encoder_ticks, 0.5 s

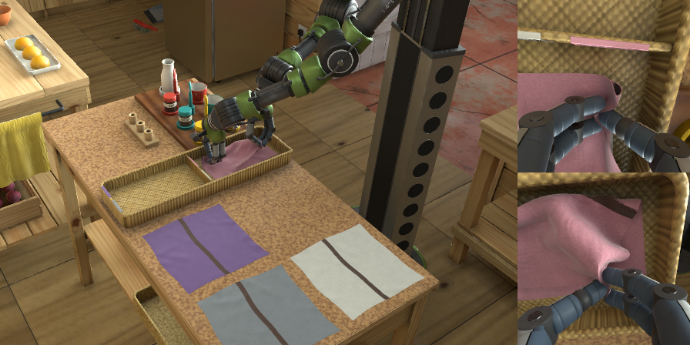R joints -33 -4 87 -11 -44 -156, 431 1 64, -4 7 -100, -96 -28 2, 0, tips 0 -6 142, 12 7 145, -12 6 144. L joints -16 28 36 53 -48 89, 591 -5 30, 6 -9 -99, 26 -96 10, 0, tips 0 4 141, 12 -7 144, -12 -7 144. Torso joints 806. Base. Camera 1007 1490 1183, -28 -74 -61, -94 34 3
1673,2000,3033,1925,1546,270,0,0,-6,142,12,7,145,-12,6,144,1864,2363,2455,2653,1501,3061,0,0,4,141,12,-7,144,-12,-7,144,806,0,0,2048

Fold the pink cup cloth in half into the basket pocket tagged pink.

1636,2021,2961,1897,1587,291,0,0,-3,141,12,4,144,-12,4,143,1864,2363,2454,2653,1501,3061,0,0,-8,135,12,2,140,-12,4,139,806,0,0,2048
